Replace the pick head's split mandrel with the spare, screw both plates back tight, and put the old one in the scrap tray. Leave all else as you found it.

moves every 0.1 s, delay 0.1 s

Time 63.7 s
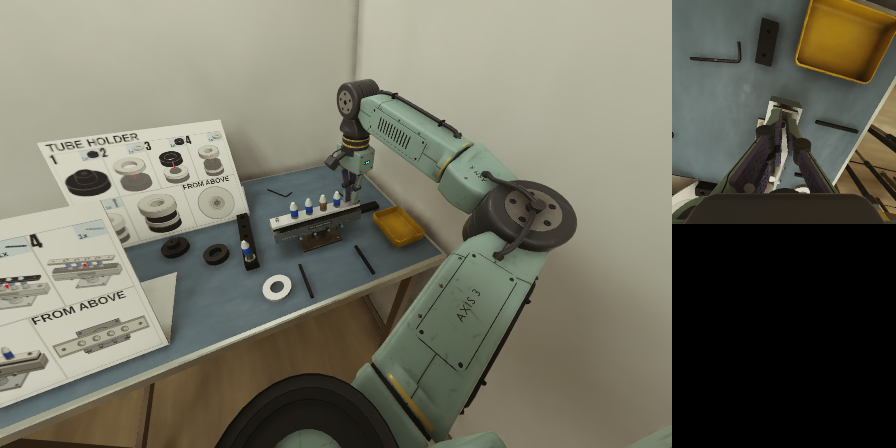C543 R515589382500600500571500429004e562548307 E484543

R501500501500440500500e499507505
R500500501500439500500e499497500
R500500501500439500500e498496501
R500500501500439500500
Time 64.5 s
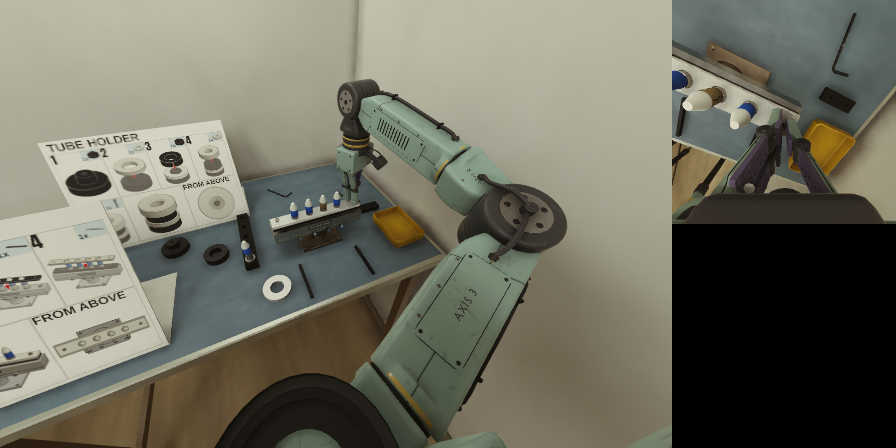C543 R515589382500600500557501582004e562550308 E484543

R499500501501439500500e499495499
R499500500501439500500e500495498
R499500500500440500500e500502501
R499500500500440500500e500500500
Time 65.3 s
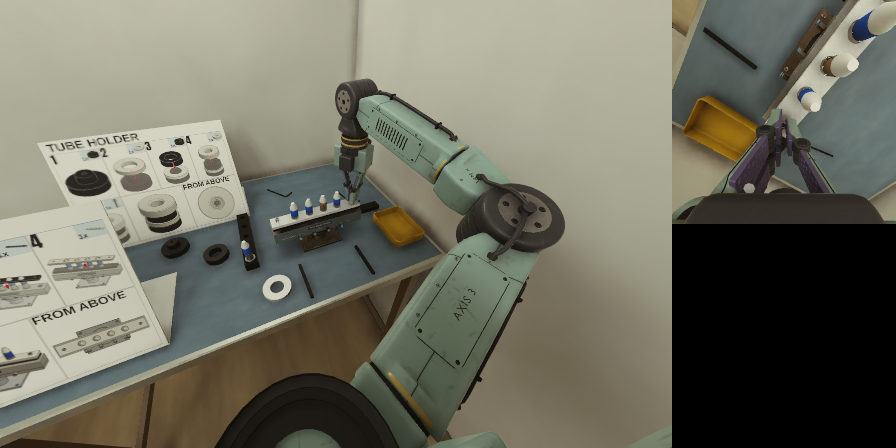C543 R514589382500600500408500539004e562550309 E484543

R500500499500440501500e501495497
R500500499500443501500
R500500500500463500500
R500500500500485500500
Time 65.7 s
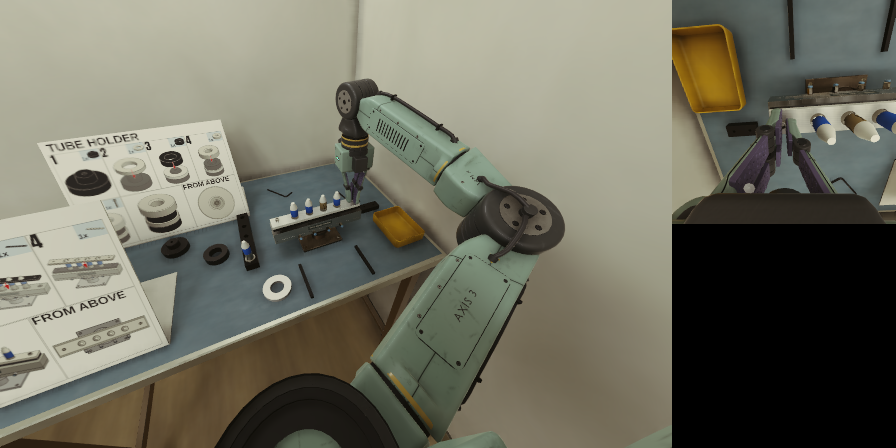C543 R515589382500600500408500460004e562551309 E484543

hold
hold
R500500500500505500510e500495498
R500500500500513500509
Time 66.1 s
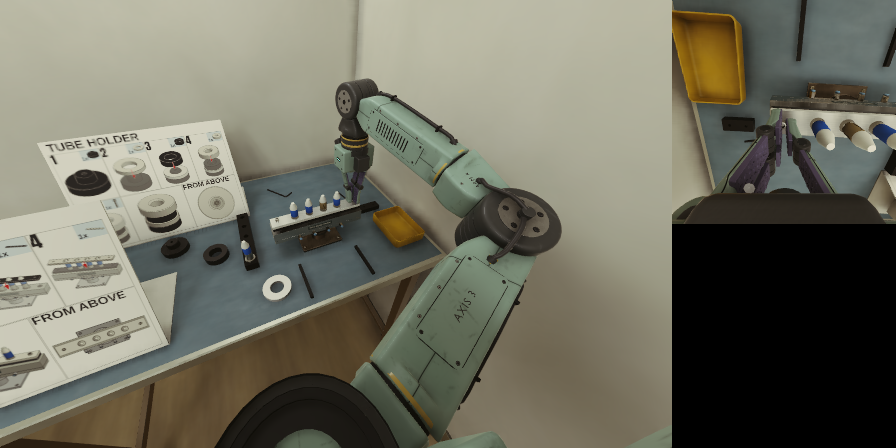C543 R514589382500600500411500455004e562552309 E484543

R500500501500531500500
R500500501500549500500e499492498
R500500501500559500500e498487496
R500500501500560500500
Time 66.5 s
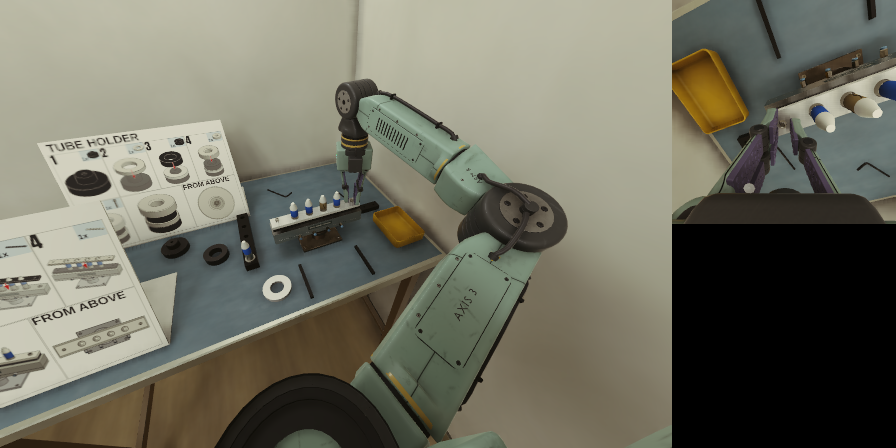C543 R514589382500600500400500506015e562550308 E484543

R500500501500560500500e498489496
R500500501500561500500
R501499500500561500500e498485494
R501500500500560500500
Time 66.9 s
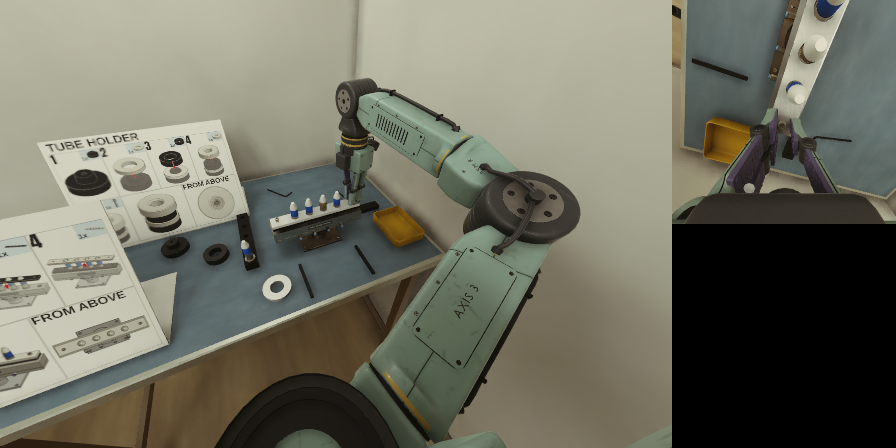C543 R515589382500600500441500580015e561545307 E484543

R501500500500562500500
R501500500500562500500e500498499
R501500500500560500500
R501500500500560500500e501501500
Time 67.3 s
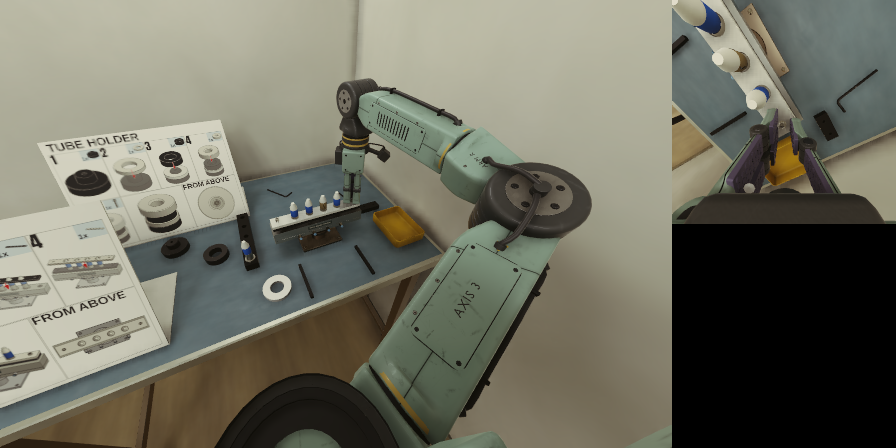C543 R515589382500600500525500597015e560541305 E484543

R501500499500560500500
R501500499500561500500e501501499
R501500499500561500500e501502500
R500500499500560500500
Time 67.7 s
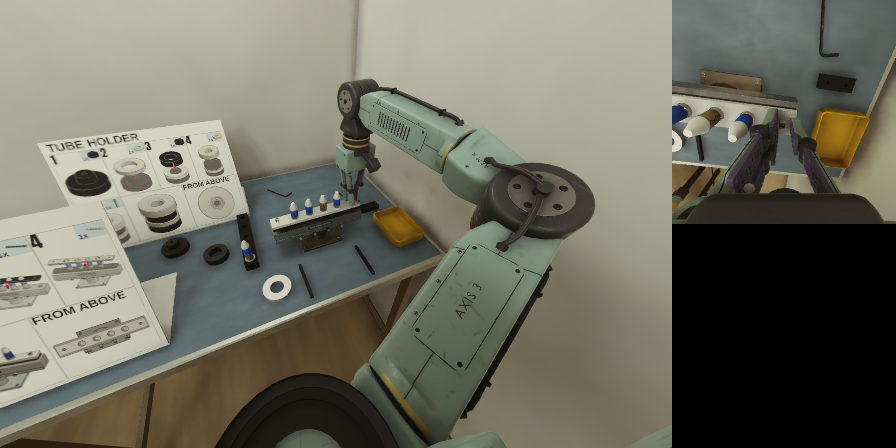C543 R515589382500600500591500542015e561541305 E484543

R500500499500560500500e501501500
R500500499500560500500
R500500499500561500500
R499500499500562500500e500499499
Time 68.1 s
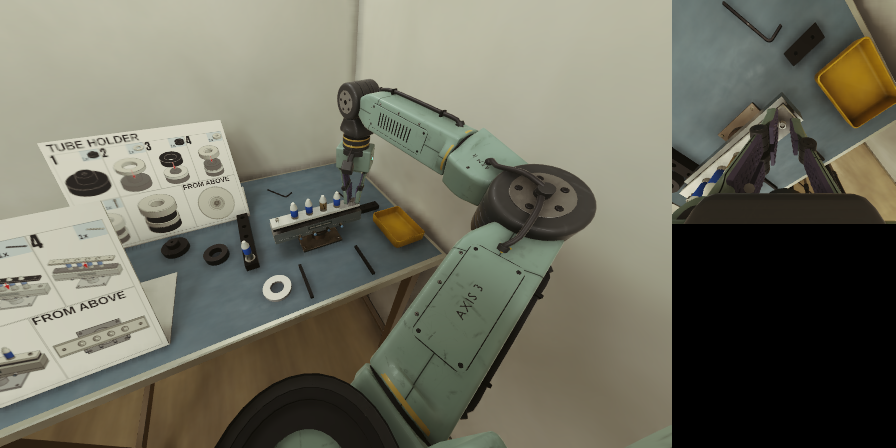C543 R515589382500600500591500458015e561541305 E484543

R499499500500561500500
R499500500500560500500e501504501
R499500500500560500500
R499501500500556500500
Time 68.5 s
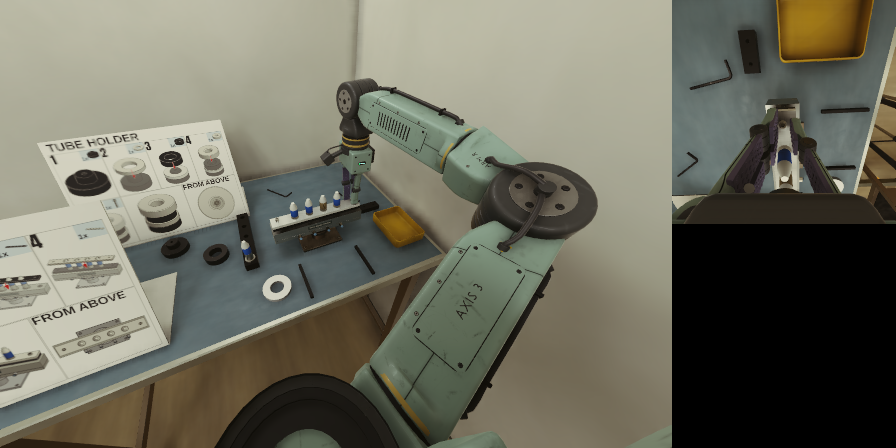C543 R515589382500600500526500403015e561540305 E484543

R500500500500537500500e499499500
R500499500500515500500
R500500500
hold
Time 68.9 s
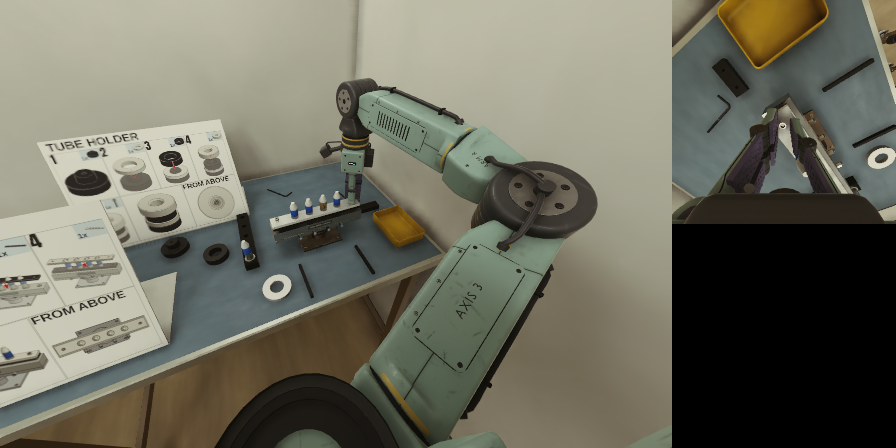C543 R515589382500600500482500402015e561540305 E484543

R500500500500499500485
R500500500500495500500
R500500500500488500500
R500500500500469500500
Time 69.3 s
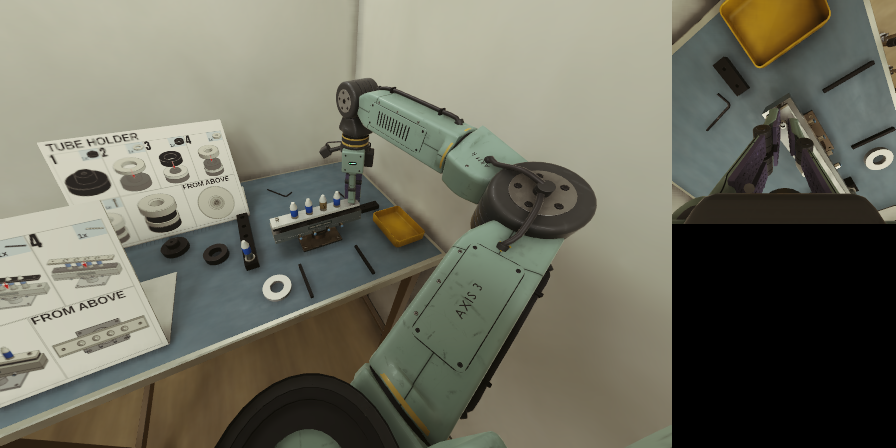C543 R515589382500600500487500401006e561540305 E484543

R501500500500451500500e504512503
R501500500500441500500
R501500500500439500500e503512503
R501500501500440500500
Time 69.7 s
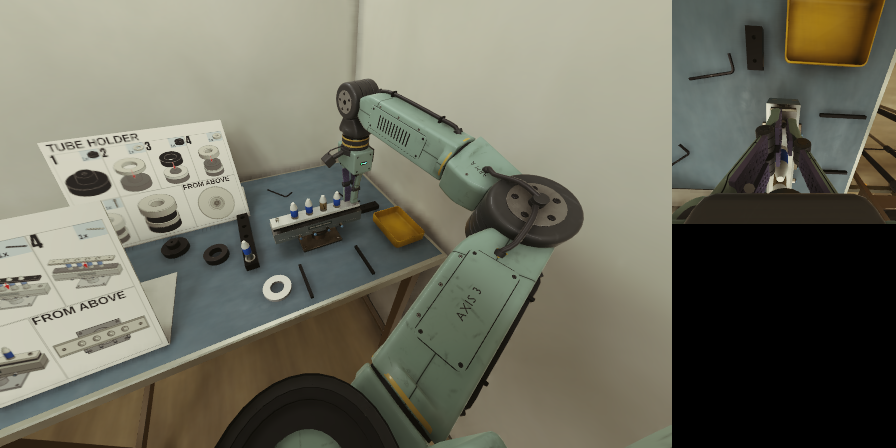C543 R515589382500600500554500416005e562545306 E484543

R501500501500439500500e501511504
R500500501499440500500
R500500501500439500500e500508504
R500500501500438500500e499497500
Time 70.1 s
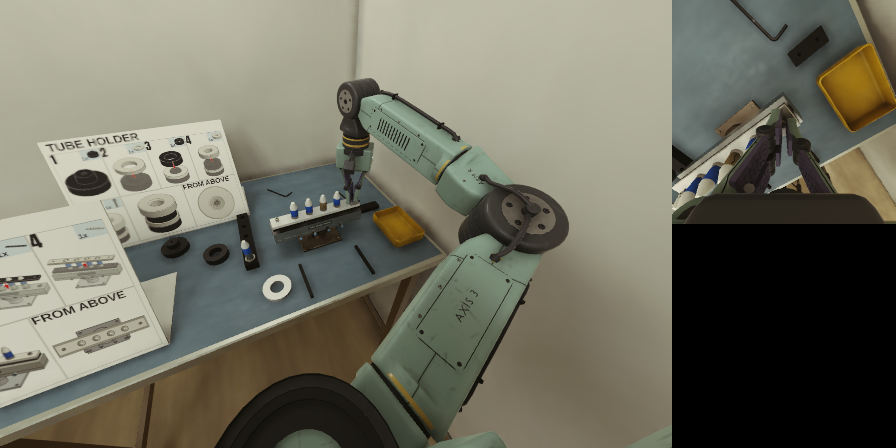C543 R515589382500600500599500487004e562550308 E484543

R500500501500438500500e499495499
R500500501500440500500
R499500501500439500500e499501502
R499500501500439500500e499495499
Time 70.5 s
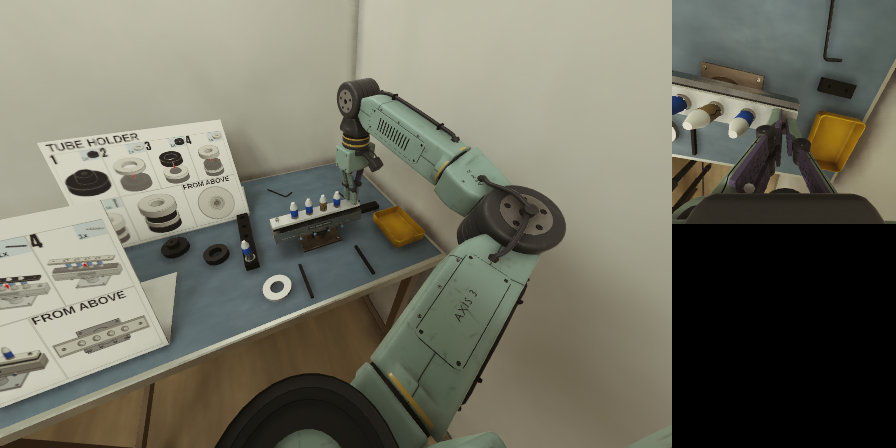C543 R515589382500600500573500569004e562551308 E484543

R499500501500440500500e500499499
R499500500500438500500
R499500500500440500500e499499501
R499500500500439500500e499495499
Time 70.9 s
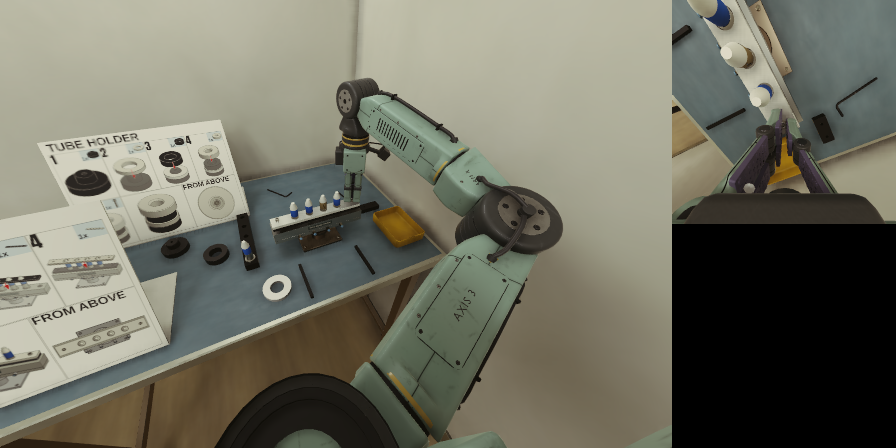C543 R515589382500600500494500600004e562551309 E484543

R499500500500440500500e500500500
R499500500500438500500e500501500
R499500499500438500500e500496499
R499500499500439500500e501500499
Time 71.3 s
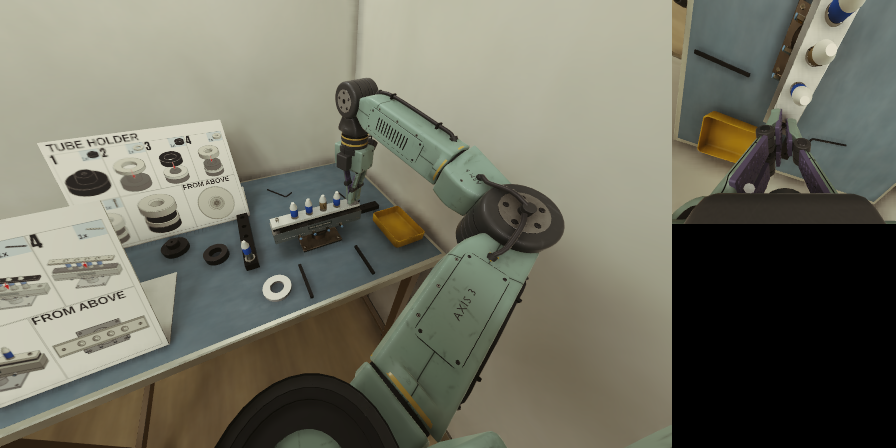C543 R514589382500600500419500559004e562550309 E484543

R500500499500439500500
R500500499500440500500e501510503
R500500499500443500500
R500500499500463500500
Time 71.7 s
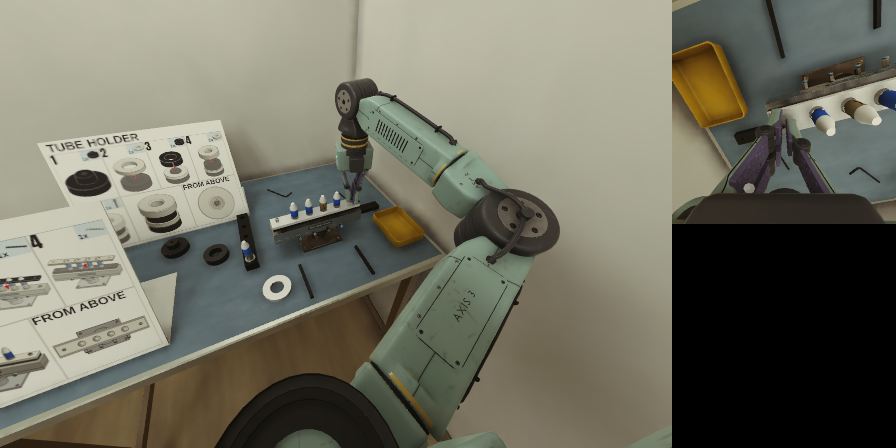C543 R514589382500600500403500476004e562553309 E484543

R500500500500486500500
hold
hold
R500500500500505500510e500495498
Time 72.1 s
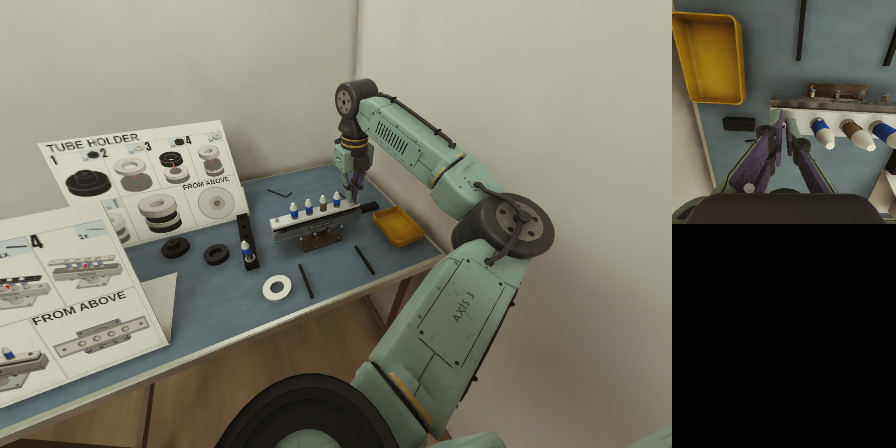C543 R514589382500600500411500455004e562555310 E484543

R500500500500512500509
R500500500500531500500
R500500501500549501500e499494499
R500500501500558500500e499490497
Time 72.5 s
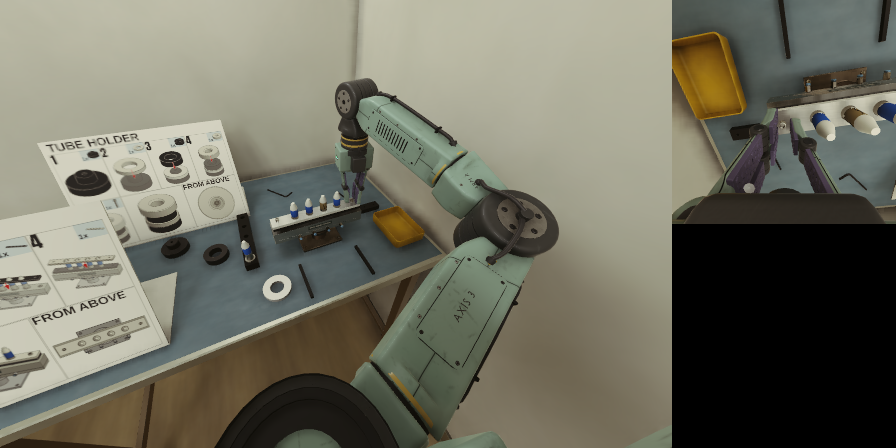C543 R514589382500600500401500485015e562553309 E484543

R500500501500561500500e498487497
R500500501500561500500
R501500501500562500500e499488495
R501500500500561500500
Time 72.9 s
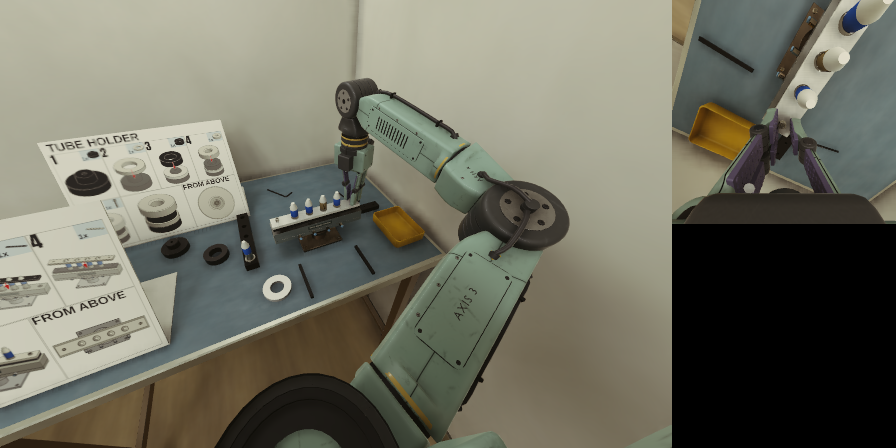C543 R515589382500600500425500566015e562549308 E484543

R501499500500560500500e498487495
R501500500500561500500
R501500500500560500500e497485495
R501500500500561500500
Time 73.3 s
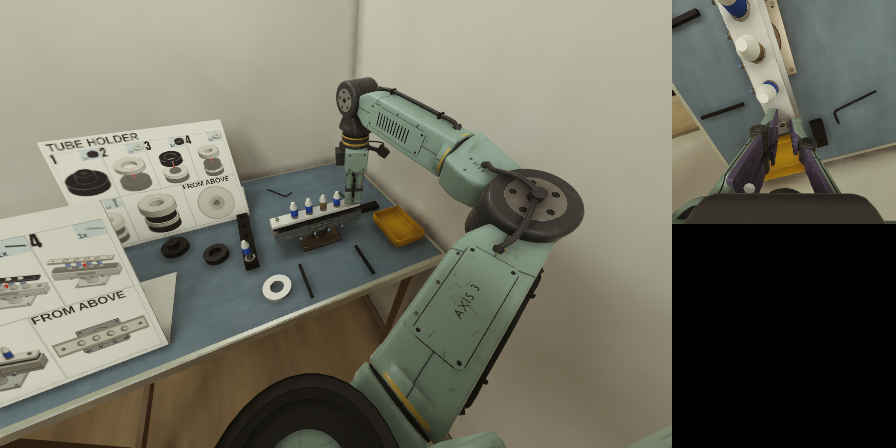C543 R515589382500600500503500600015e561544306 E484543

R501499500500561500500e500496498
R501500499500562500500
R501500499500561500500e501500499
R500500499500561500500e501501499
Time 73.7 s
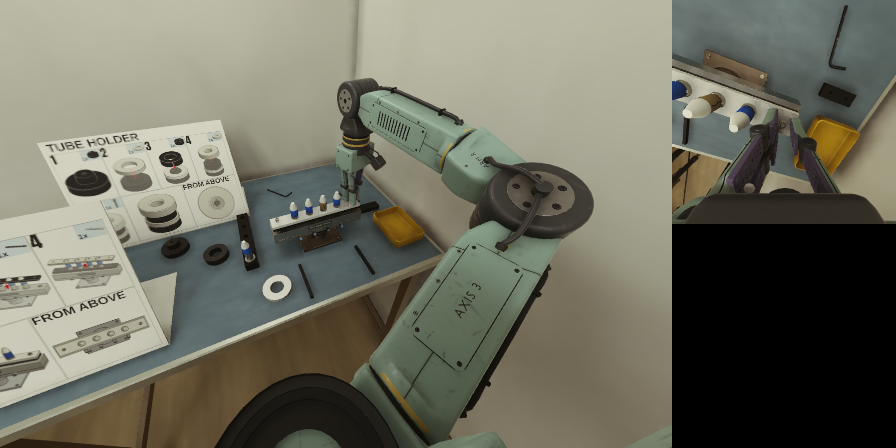C543 R515589382500600500579500561015e561541305 E484543

R500500499500560500500
R500500499500560500500e501501500
R500500499500561500500
R500500499500562500500e501502501
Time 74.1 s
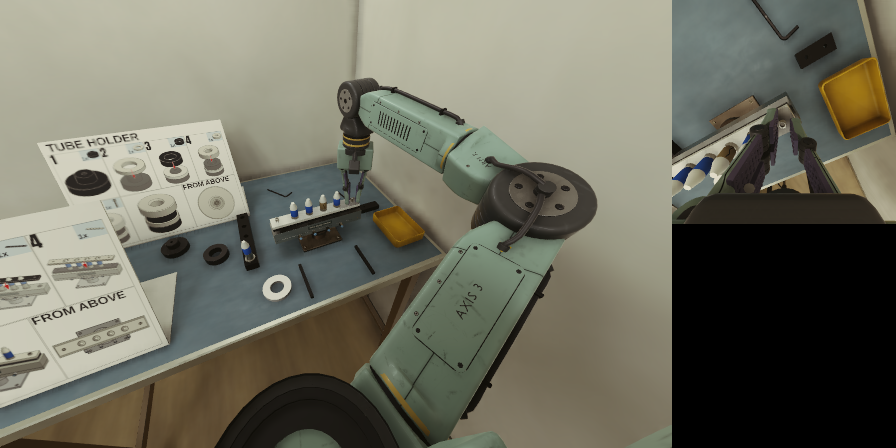C543 R515589382500600500598500478015e561541305 E484543

R500500500500560500500
R499500500500561500500
R499500499500561500500e500501501
R499500499500561500500
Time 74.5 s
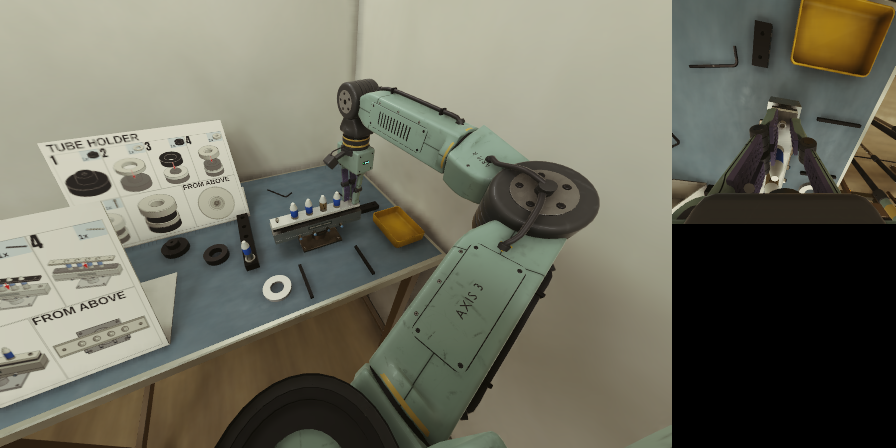C543 R515589381500600500545500411015e561540304 E484543

R499500500500556500500e501505502
R499499500500537500500
R499500500500514500500
hold
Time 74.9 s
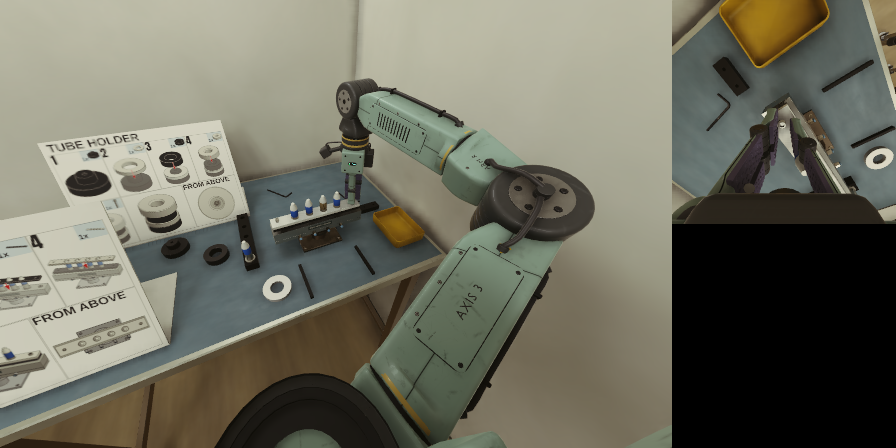C543 R515589381500600500483500402015e561542305 E484543

hold
R501500501500495500485
R501500501500487500500
R501501500500469500500
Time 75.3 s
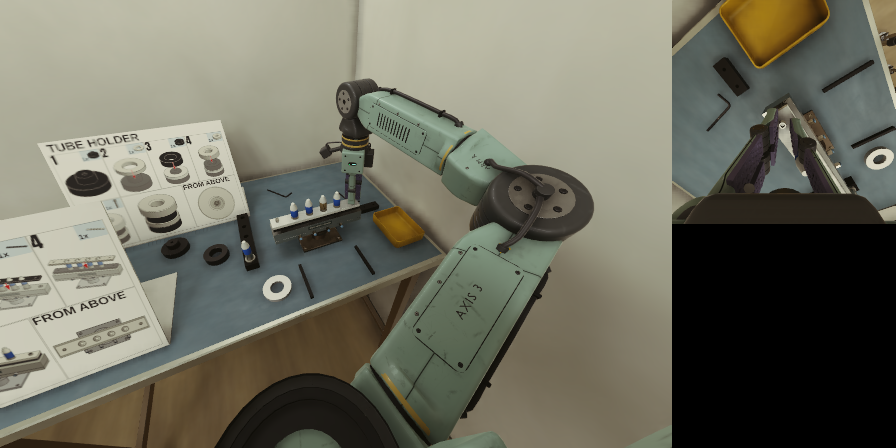C543 R515589382500600500486500401013e561542305 E484543

R501501500500451500500
R501500500500441500500e502514505
R501500501500440500500
R501500501500438500500e501512504
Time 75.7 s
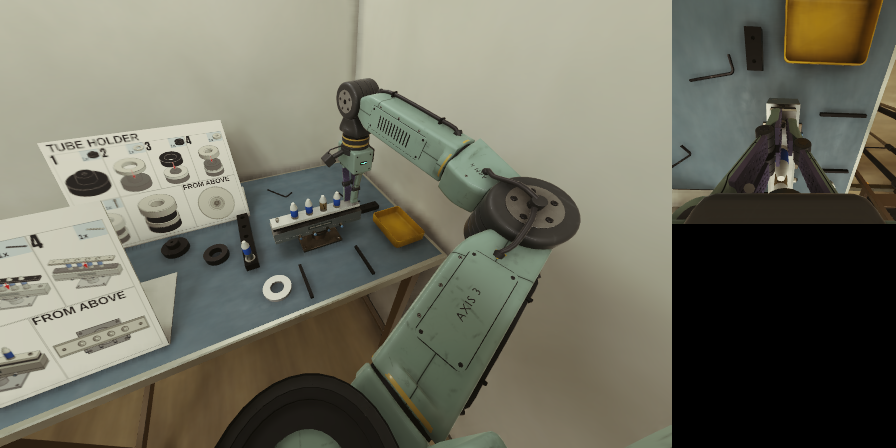C543 R515589382500600500554500416005e562546307 E484543

R501500501500440500500
R501500501500438500500e500507503
R500500501500439500500e499496500
R500500501500439500500e499496500
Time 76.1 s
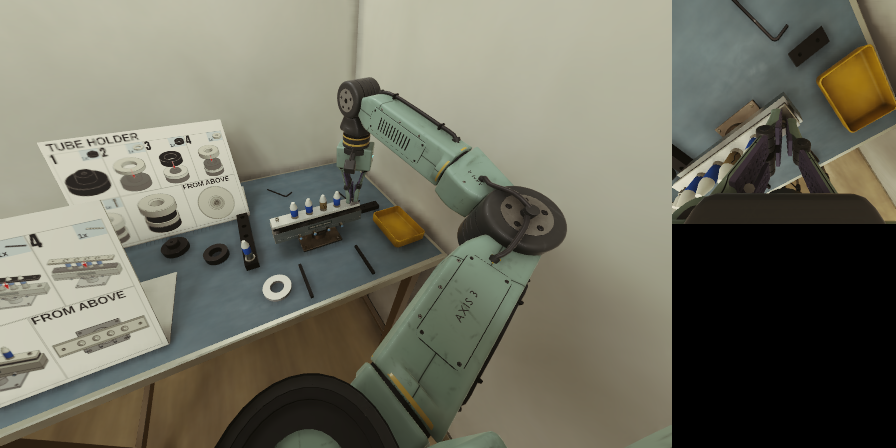C543 R515589382500600500599500487004e563551308 E484543

R500500501500439500500
R500500501500439500500e499499501
R500500501500438500500e498494500
R500500501500439500500
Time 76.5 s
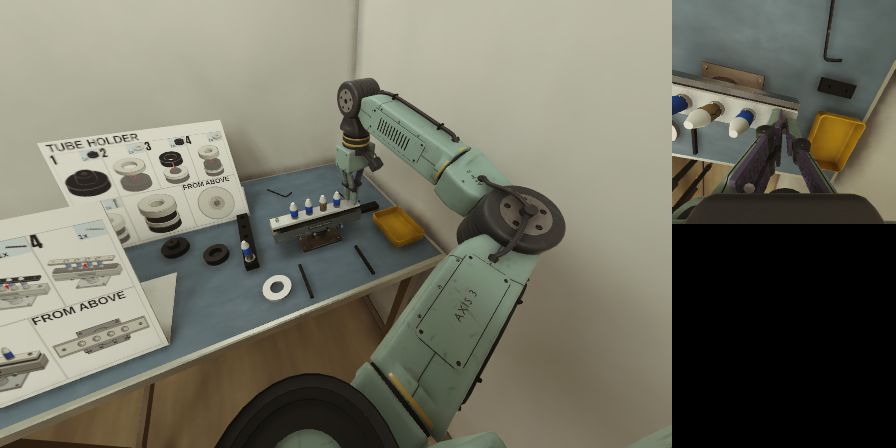C543 R515589382500600500573500569004e562551308 E484543

R499500501500440500500e499503502
R499500501500438500500e499495499
R499500500500439500500e500496498
R499500500500440500500
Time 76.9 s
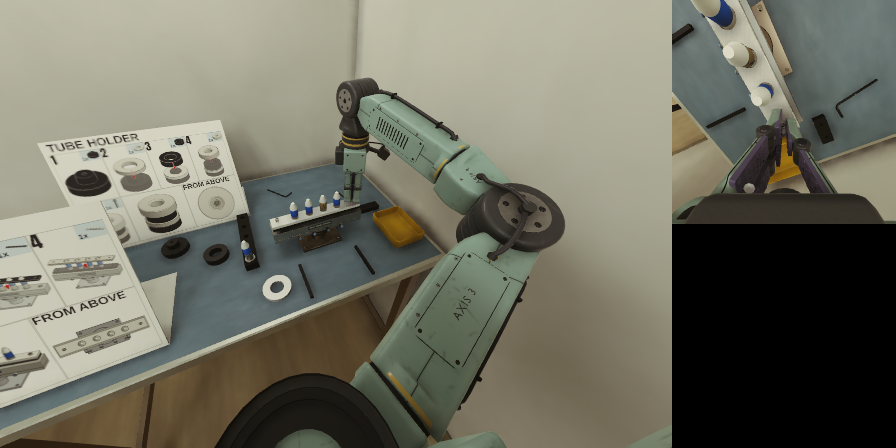C543 R515589382500600500493500600004e562550309 E484543

R499500500500439500500e500501500
R500500500500438500500e500495498
R500500500500438500500e501499498
R500500500500438500500e501505501
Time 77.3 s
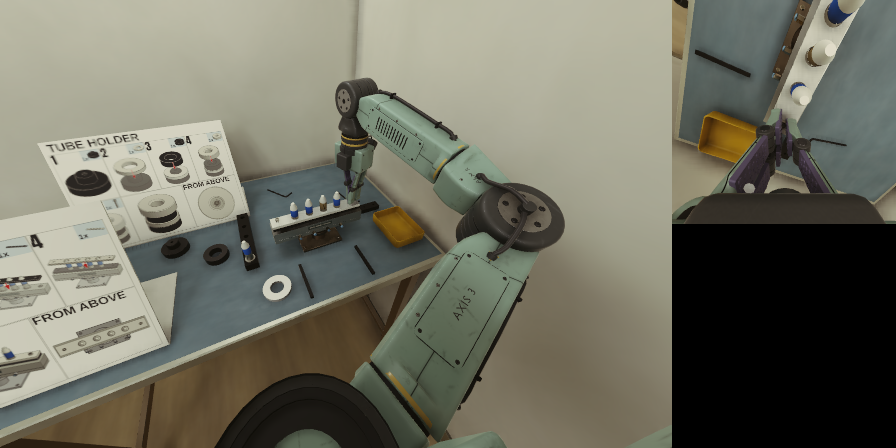C543 R515589382500600500419500559004e562550309 E484543

R500500499500439501500e501498498
R500500499500440501500e501497498
R500500499500443500500
R500500500500462500500
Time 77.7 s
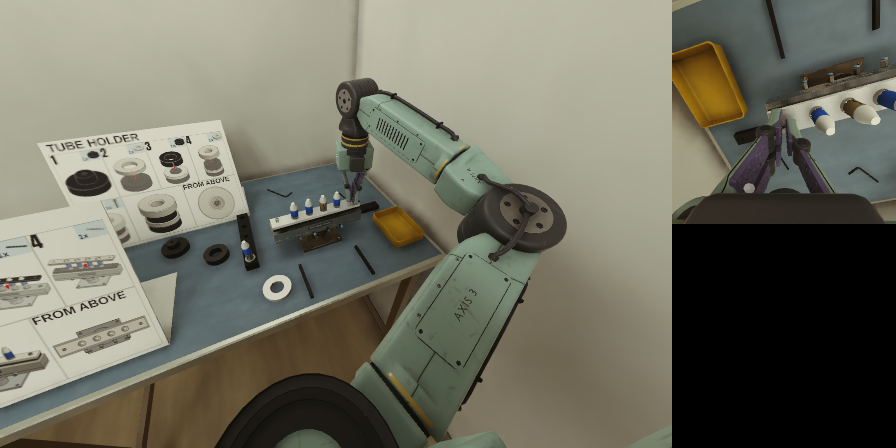C543 R515589382500600500403500476004e562550308 E484543

hold
hold
hold
R500500500500504500510e500496498
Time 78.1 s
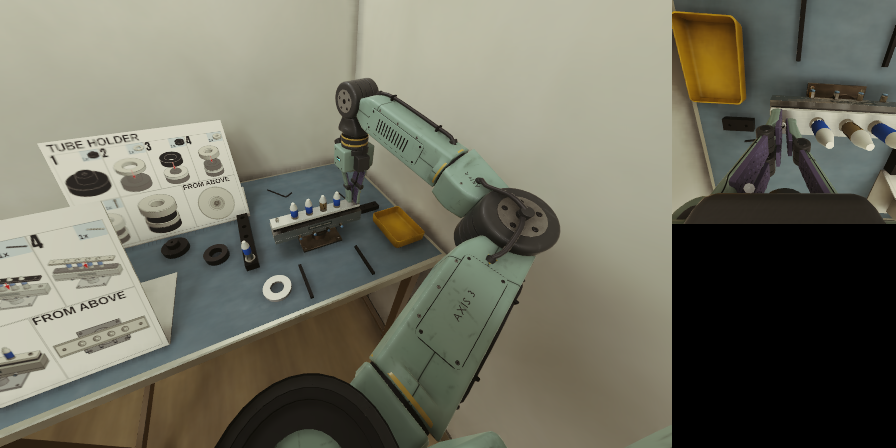C543 R514589382500600500411500455004e562552309 E484543

R500500500500512500509e500495498
R500500501500531500500
R500500501500549500500e499491497
R500500501500559500500
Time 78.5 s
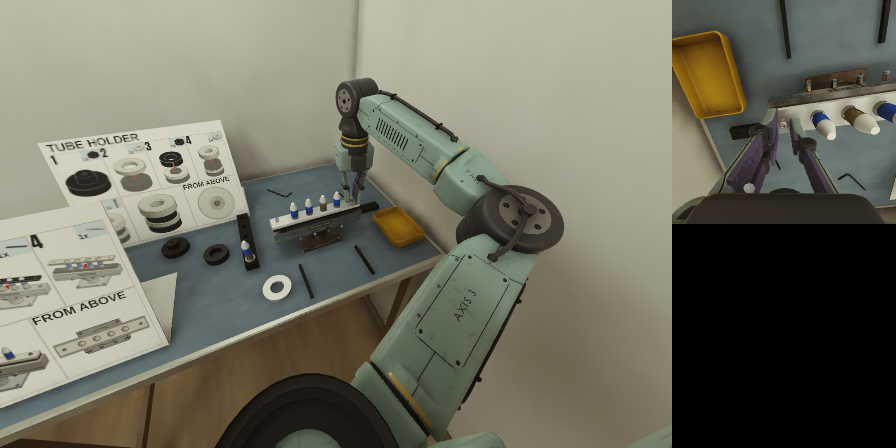C543 R515589382500600500401500484015e562551309 E484543

R500500501500561500500e498487496
R500500501500562500500
R501500501500561500500e498486495
R501500500500561500500
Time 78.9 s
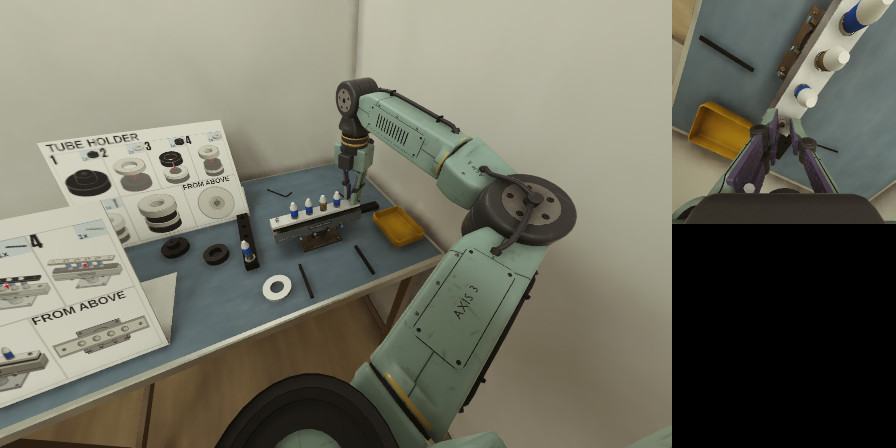C543 R515589382500600500425500566015e561546307 E484543

R501499500500560500500e497485495
R501500500500561500500
R501500500500560500500e500497498
R501500500500560500500
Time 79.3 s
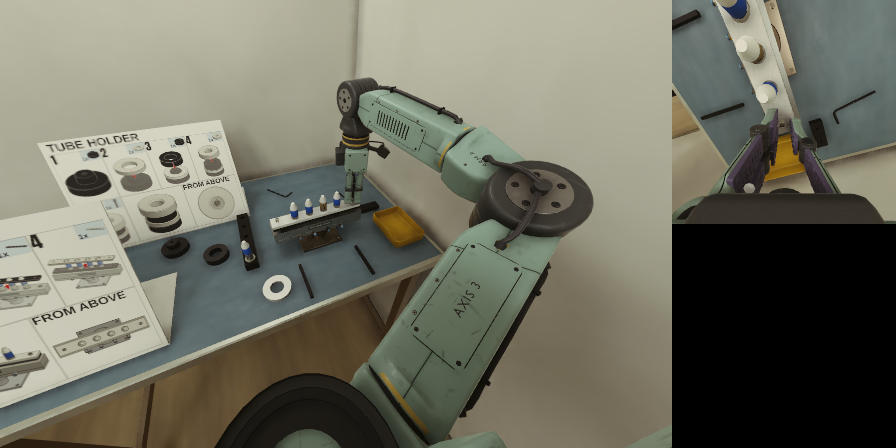C543 R515589382500600500502500600015e560540305 E484543

R501500500500561500500e501503501
R501499499500561499500
R501500499500561500500
R501500499500562500500e501501500
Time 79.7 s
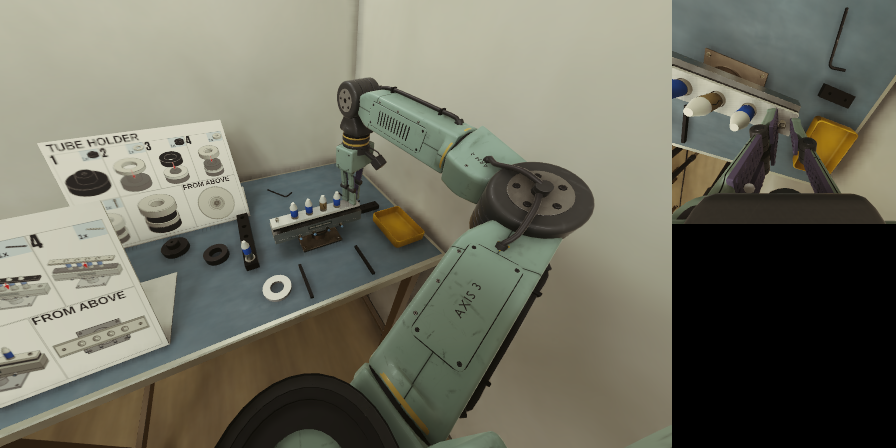C543 R515589382500600500578500563015e560541305 E484543

R500500499500562500500
R499501499500560500500e501504501
R500500499500560500500
R500500499500561500500e500500500
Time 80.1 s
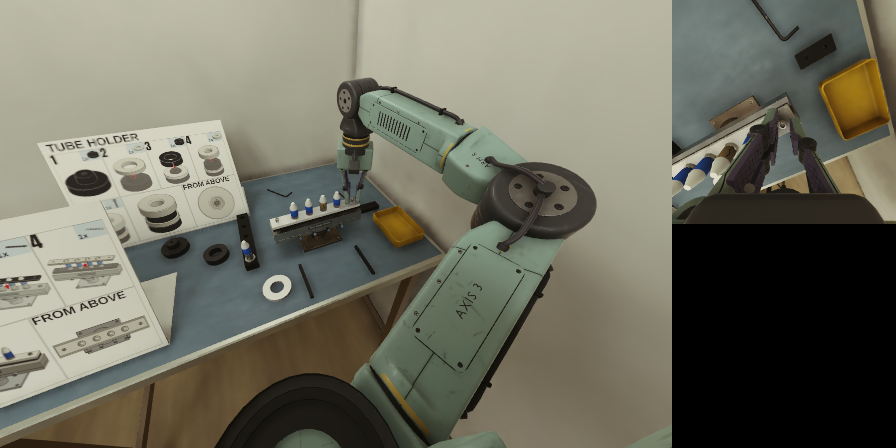C543 R515589382500600500598500480015e561540305 E484543

R500499500500562500500e500500500
R499500500500560500500
R499500500500561500500e501503501
R499500499500561500500
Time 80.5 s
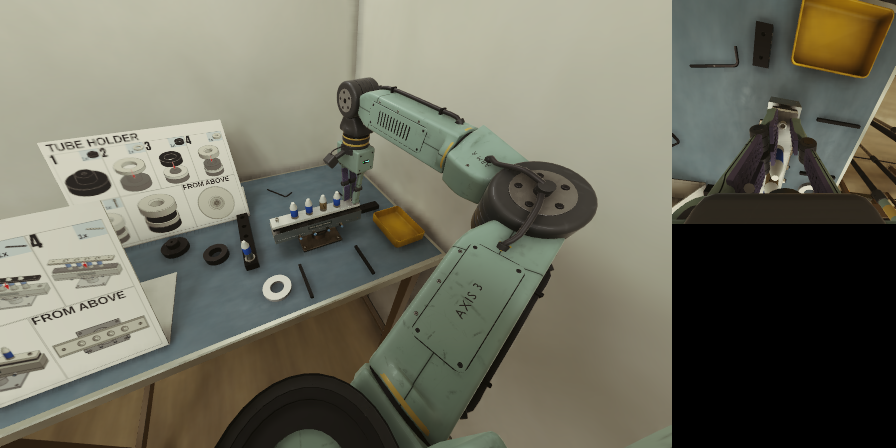C543 R515589382500600500546500411015e561540305 E484543

R499501499500556500500
R500500500500537500500
R500499500500515500500e500502500
hold
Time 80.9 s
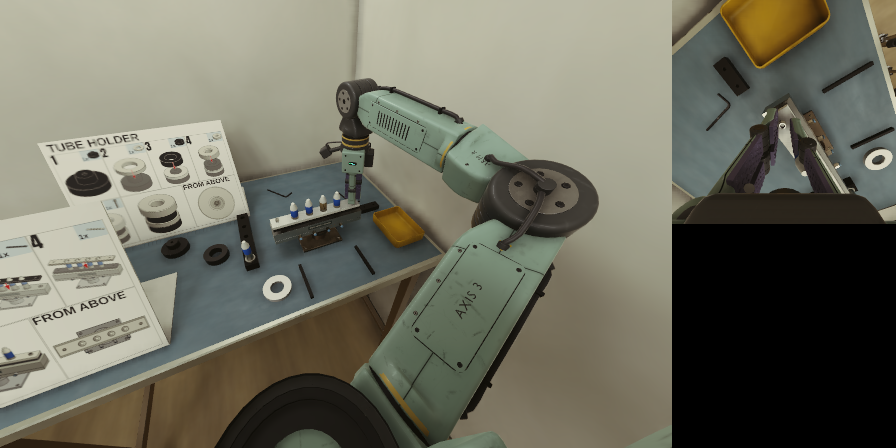C543 R515589382500600500483500401015e560540305 E484543

hold
R500500500500496500485
R500501500500488500500
R500501501500469500500
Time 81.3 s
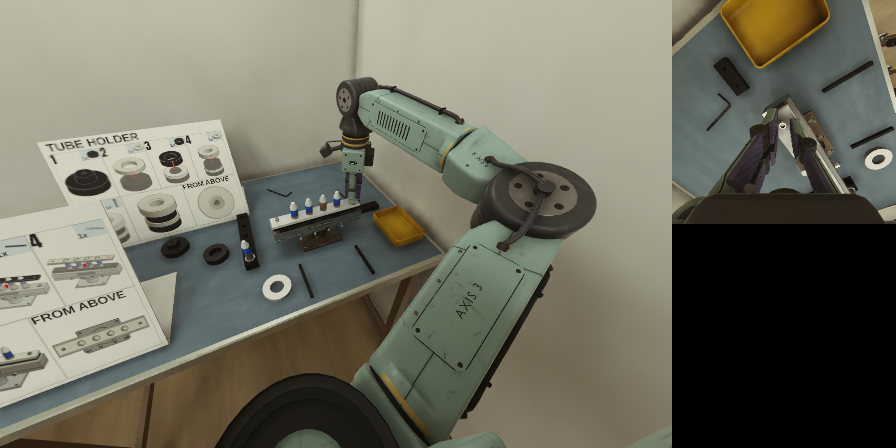C543 R515589382500600500487500401014e561540305 E484543

R500500501500450500500e503511503
R501500500500441500500
R501500501500438500500e503512503
R501500501500439500500
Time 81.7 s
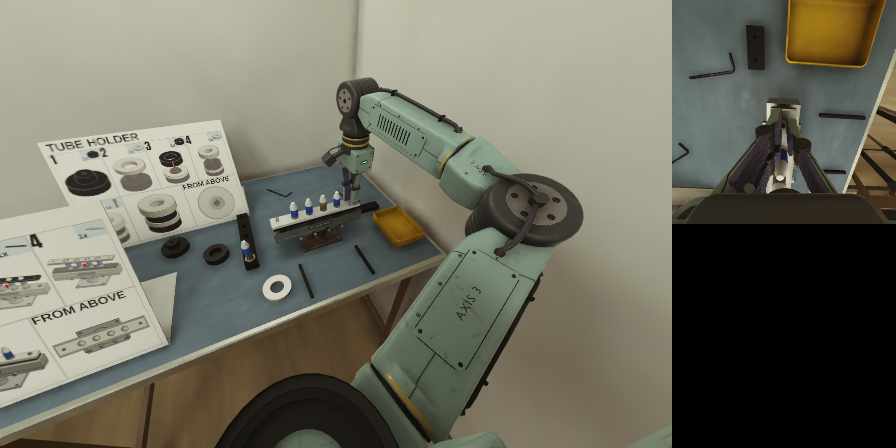C543 R515589382500600500555500416005e562545306 E484543

R501500501500438500500e501511504
R500500501500439500500
R500500501500439500500e500509504
R500500501500439500500e499497500
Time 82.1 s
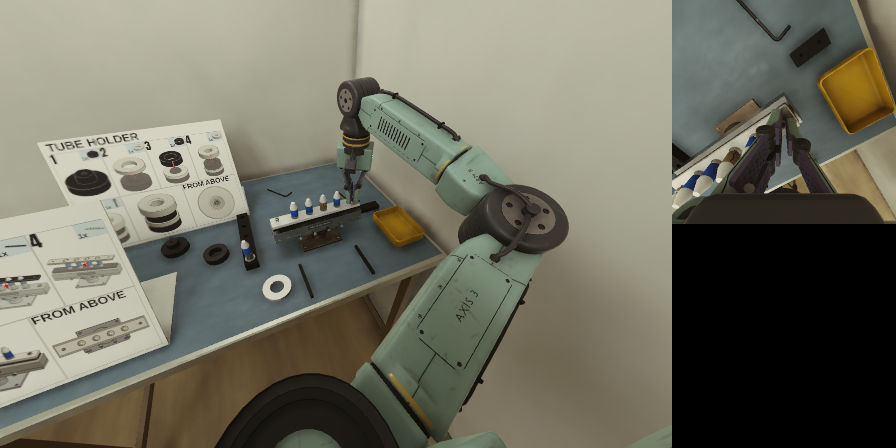C543 R515589382500600500600500490004e562550308 E484543

R500500501500439500500e498495501
R500500501500438500500
R499500501500438500500e499500501
R499500501500437500500e498494500
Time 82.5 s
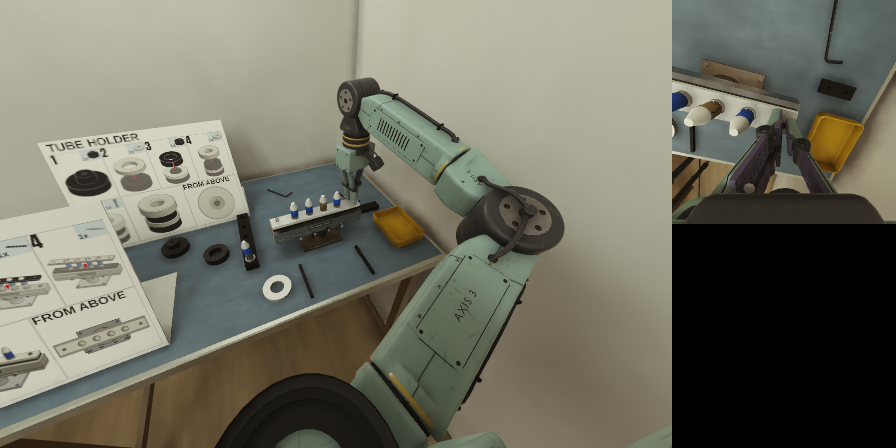C543 R515589382500600500571500571004e562551309 E484543

R499500501500438500500
R499500501500440500500e500504501
R499500501500438500500e499495499
R499500500500439500500e500496498
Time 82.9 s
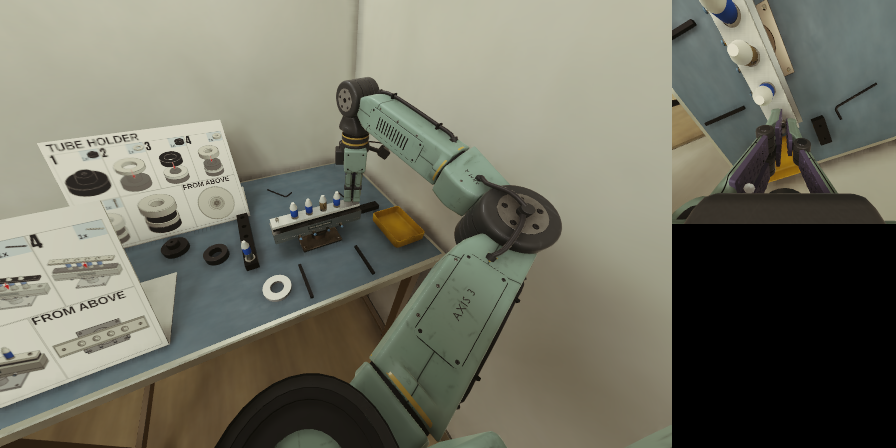C543 R515589382500600500489500599004e562551309 E484543

R499500500500439500500
R499500500500438500500e500500499
R499500500500438501500e501496497
R500500500500438501500e501500499
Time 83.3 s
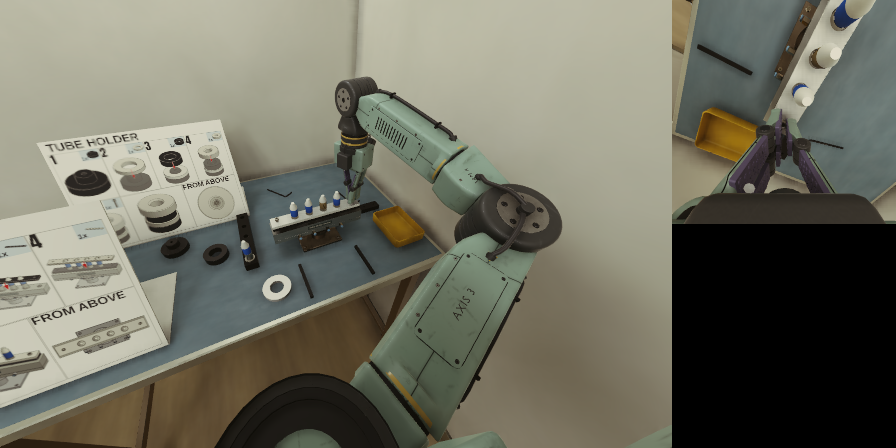C543 R514588382500600500416501554004e561551309 E484543

R500500500500438500500
R500500500500438500500e501509502
R500500500500443501500
R500498500500464501500
